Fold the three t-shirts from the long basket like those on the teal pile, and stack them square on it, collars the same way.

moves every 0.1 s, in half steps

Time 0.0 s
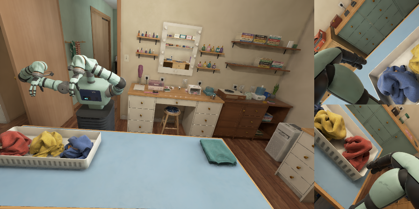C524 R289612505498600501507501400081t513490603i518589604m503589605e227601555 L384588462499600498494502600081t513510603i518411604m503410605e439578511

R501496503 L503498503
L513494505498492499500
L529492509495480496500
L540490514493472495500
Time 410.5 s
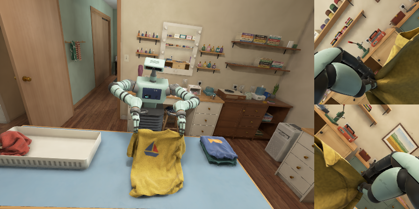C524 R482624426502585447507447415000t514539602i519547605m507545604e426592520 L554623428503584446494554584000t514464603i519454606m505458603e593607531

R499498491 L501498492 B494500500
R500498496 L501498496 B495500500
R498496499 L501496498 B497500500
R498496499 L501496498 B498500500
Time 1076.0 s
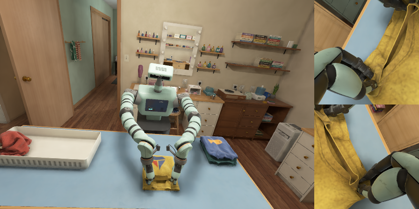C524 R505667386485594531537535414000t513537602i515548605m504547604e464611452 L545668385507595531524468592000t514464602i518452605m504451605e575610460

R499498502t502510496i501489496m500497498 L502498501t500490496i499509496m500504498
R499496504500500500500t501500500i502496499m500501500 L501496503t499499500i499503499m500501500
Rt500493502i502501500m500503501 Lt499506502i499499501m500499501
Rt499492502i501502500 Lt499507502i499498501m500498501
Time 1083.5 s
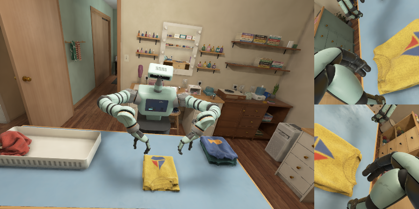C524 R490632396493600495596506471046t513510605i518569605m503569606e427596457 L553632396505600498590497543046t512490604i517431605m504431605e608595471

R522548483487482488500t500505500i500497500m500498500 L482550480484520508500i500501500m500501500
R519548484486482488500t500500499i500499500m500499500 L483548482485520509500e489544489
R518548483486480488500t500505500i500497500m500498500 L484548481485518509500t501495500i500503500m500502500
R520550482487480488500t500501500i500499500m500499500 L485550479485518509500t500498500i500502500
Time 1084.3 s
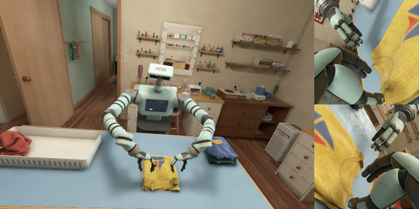C524 R500656385515596477599485501041t513513605i518566605m504566606e435618454 L544655384486596477598517514040t513487604i517435605m504434605e602617467

R510538491491490494500 L492538488491510505500
R503530497e520514497 L497530497
R500526500 L500526500498500499500
R499524502 L502524501
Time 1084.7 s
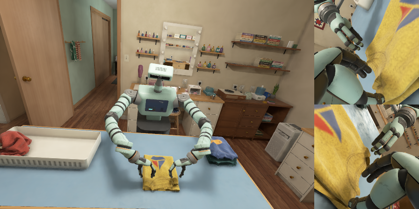C524 R501664384517595475599484505041t513513605i518566605m504566606e438623454 L543662382484595475598519510040t513487604i517435605m504434605e599622466

R500526500 L500526500
R500526500 L500526500
R499522502 L499522502
R499518504 L500518504
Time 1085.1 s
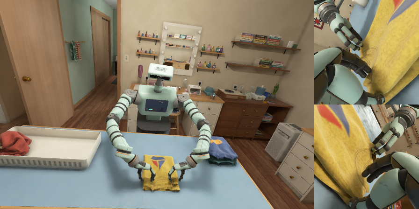C524 R501670383517595475599483505041t513513605i518566605m504566606e440626454 L543669381484595475598519510040t513487604i517435605m504434605e597626466

R500516504 L500516504
R500516504 L500516504
R499516504 L499516504
R500514504 L499516504
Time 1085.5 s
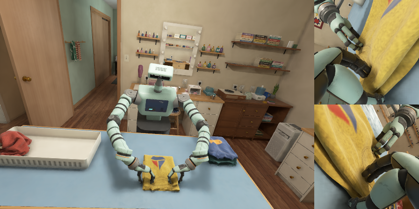C524 R501675383517595475599484505041t513513605i518566605m504566606e441628455 L543673381484595474598519510040t513487604i517435605m504434605e596628466

R500506504
L500500504
R500500504
Ri500499500
Li501500500
hold
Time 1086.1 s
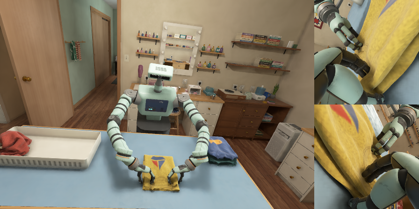C524 R501675383517595475599484505041t512513605i518566605m504566606e442629455 L543674382484595474598519510041t513487604i518434605m504434605e595629466

R499502502t501503500i500497500m500497500 L499500502t500497500i501503500m500503500
R501502503t501504500m500498500 Lt500493499i500505499
Rt501512498i500492499m500496499 L499502502t501484498i499510499m500505499
R503502503t502522495i500487497m500493498 L497502501t502475493i499516496m500508497
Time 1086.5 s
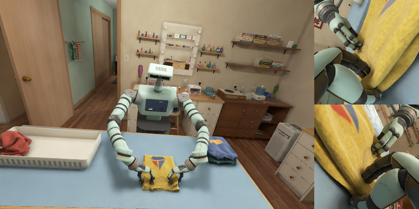C524 R501675383517595475599484505030t512519604i518562605m504563605e442629455 L543674382484595474598519510026t513477603i517439605m504438605e595629466

R503502503t503523494i500485497m500492498 Lt503474491i499520495m500510497
R501500503t503523492i499482495m500490498 L499500502t502480492i500518495m500510498
R501500503t502516494i499483495m500491498 Lt501488496i500515496m500508499
Ri500484495m500493498 L499500502t501489496i500515495m500507499
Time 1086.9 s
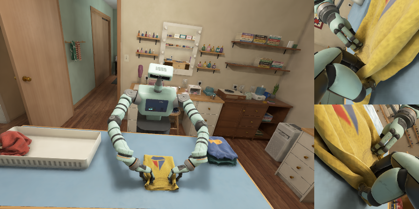C524 R502675383517595475598483505003t514538599i517554604m504553603e443629455 L542674381484595474598519510004t514463600i517446604m504446603e594629466

R499502502t501511495i500484495m500493498 L499502502t502487495i500516495m500507499
R501502503t502512495i500484495m500493498 L499502502t502486494i500517494m500508498
R501504503i499483494m500493498 L499502504t502485493i500518494
R501504503t502514494i499483494m500492498 L497504503t502484493m500509497
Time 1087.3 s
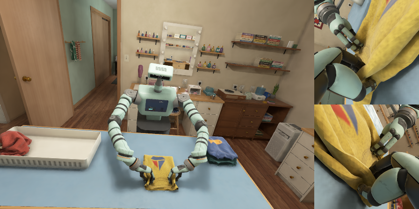C524 R503675383518595475598483505002t514537600i517552604m503552604e443629455 L542674382484595474598519510003t514464601i518447605m504448604e594629466

R501504503t502515493i500483493m501492497 Lt502483492i499518493
Ri500482493m501492497 L499506502i498518493
R502504501t502516492m501492497 L497506501i498519493m500509496
Lt502482491
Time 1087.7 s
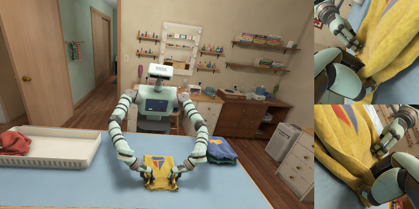C524 R503675384517595475598483505002t513537601i516552604m504551604e444629455 L541674382484595474598519510003t514464601i517448605m503449605e594629466

Rm500491496
Rt502517492i501482493 Lt502481491i500519492m501509496
L499506502
hold
Rt502518491 Lt502480490i499519492m500510496
Ri500481492m500491496
hold
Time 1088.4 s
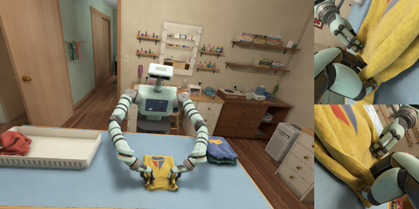C524 R503675383518595475598483505002t514537601i516551605m503551605e444629455 L541674381484595474598519510003t515465602i521449605m503449605e593629466

hold
hold
hold
R500490504 L502494505t501479489e499490497
R500474506 L501478507
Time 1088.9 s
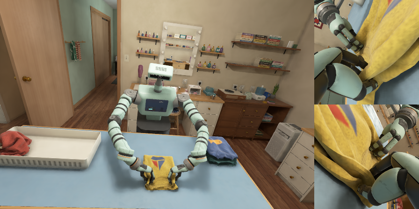C524 R503674384517595475599483505001t513537601i515551605m503550605e443629455 L541673382484595475598519510003t516465602i523450605m503449605e594628466

R498464506m501491496 L501466507
R497460507 L501460509i494518492
R496462509 L500460511
R496462509 L503462510i495519492m501510496
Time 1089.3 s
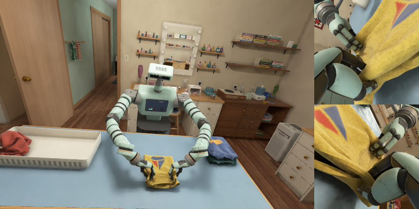C524 R503666385517595475599484504001t513537601i515551605m503550605e440625455 L542665383485595474598519510003t514465602i519449605m503450605e598624466

R499464508t503519491 L501464509
R497468507 L501468507t502478489i498520491
R498480506 L500480506
R499492504m500490496
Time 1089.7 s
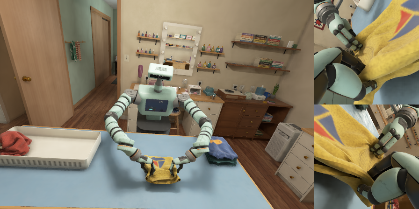C524 R503661385517595475599484505001t513537601i515551605m503550605e438623455 L542660384485595474598519510002t514465602i517449605m503451605e600622466

hold
Ri502480492 Li500521491
hold
Rt503520490 Lm501510495
hold
hold
Rm501490495
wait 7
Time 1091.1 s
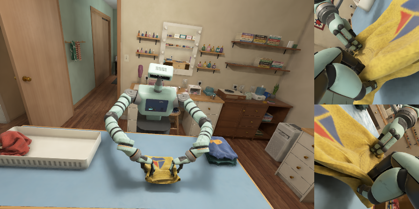C524 R503661385517595475599484505001t513536602i513551605m502549605e438623454 L542660383484595474598519510002t514465602i516449606m504451605e600622466

R500480517496502500500e480488503 L500478517496500500500
R498462532489502500500 L498460532491498501500
R497454540487500499500t503521489 L498456538488498497500e541478516
R497454540490502498500 L498456536488498497500
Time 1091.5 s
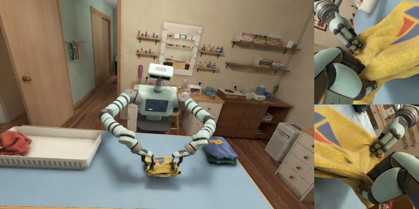C524 R502654391517593468599484504001t513536602i513551605m502549605e429619456 L541652389486593467598518510002t514465602i516449606m504451605e607618469

R496458537490502498500 L498456536489498500500
R497458535490500498500 L497458535489500500500
R498456536490502498500 L497458535490500498500
R498458536489502500500 L497458535490498498500
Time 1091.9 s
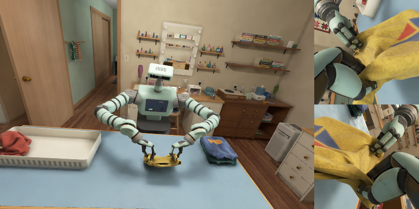C524 R502645398517590460599484504001t513536602i513551605m502549605e420615460 L541643396487591459598518510002t514465602i516449606m504451605e615613474

R496462537491500501500 L496462537491498501500
R496468537492500499500 L497468540491500501500
R497472535492502499500 L498472538492500499500
R497472535492502499500 L497472535492498499500e516478515
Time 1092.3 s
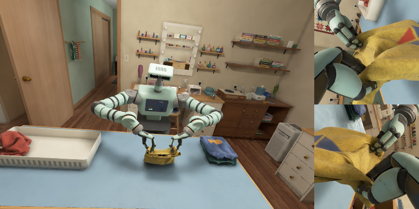C524 R501639406516587453599484504001t513536602i513551605m502549605e414610463 L540636404488587453598519510002t514465602i516449606m504451605e621609478

R497470535492500499500 L496470537492498499500
R498470538492500499500 L498470538492500499500
R498472538491502501500 L498472536492500499500
R498470536491502501500 L497472535492498499500
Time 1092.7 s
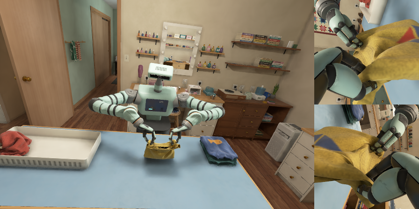C524 R501633413516583447599484504001t513536602i513551605m502549605e409606466 L540630412489584447598519510002t514465602i516449606m504451605e625604482

R497470535492502499500 L497472535492498499500
R497470535492500499500 L497470535494500500500
R497466533494500500500 L497468533494500500500
R499464530 L499464530
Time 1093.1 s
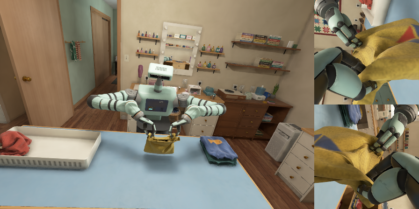C524 R500626420516580442599484504001t513536602i513551605m502549605e406602469 L539623419490581442598519509002t514465602i516449606m504451605e628600486

R500462528497500501500 L497460529496498499500
R498462527496500500500 L497460529496498499500
R497460529496502499500 L497460529496500500500
R497460529496502499500 L497462529496500500500
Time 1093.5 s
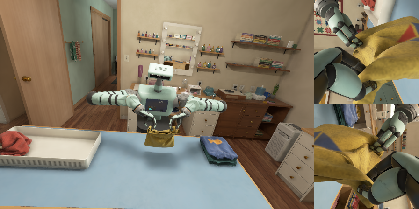C524 R500618426516578440599483504001t513536602i513551605m502549605e404597471 L539615425491579439598518510002t514465602i516449606m504451605e629595489

R499460530496500500500 L497460529496500500500
R497460529496500500500e496474511 L499460530496500499500
R497460529496500500500 L500460528496500499500
R497460529496500500500 L498460527496500500500
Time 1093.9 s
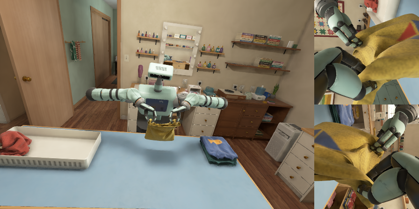C524 R499609432515576437599484504001t513536602i513551605m502549605e403591474 L538606431492577437598518509002t514465602i516449606m504451605e630590491

R498460527496502499500 L497462529496498500500
R498464525496502499500 L496464526496498499500
R498478516 L498476516498500499500
R499490508
